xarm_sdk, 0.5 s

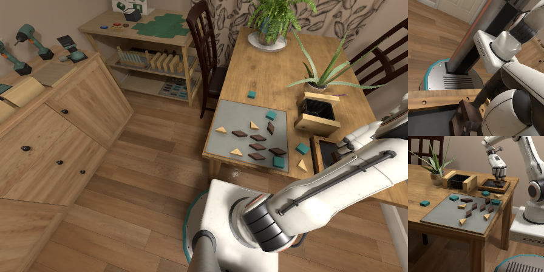R 393 -352 85, -1 2 -100, -78 62 2, 14, tips 21 41 176, 22 90 178, 10 64 90, -14 60 80, -31 59 72. Base. Camera 7 173 669, 50 14 -85, 27 -96 0
arm.set_servo_cartesian([393.3, -352.3, 84.8, 179.0, 0.7, -128.5])
arm.set_gripper_position(89)
arm.move_thumb(21.3, 41.1, 176.3)
arm.move_index(21.5, 89.8, 178.0)
arm.move_middle(9.6, 63.6, 89.7)
arm.move_ring(-14.1, 60.2, 79.7)
arm.move_little(-31.1, 59.4, 72.2)
base.move(0.0, 0.0, 0.0)

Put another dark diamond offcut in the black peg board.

arm.set_servo_cartesian([399.6, -409.6, 72.2, 179.6, 0.7, -135.2])
arm.set_gripper_position(1)
arm.move_thumb(22.6, 59.8, 171.3)
arm.move_index(24.0, 71.9, 172.8)
arm.move_middle(9.5, 63.8, 89.8)
arm.move_ring(-14.3, 60.5, 79.5)
arm.move_little(-30.6, 59.3, 72.0)
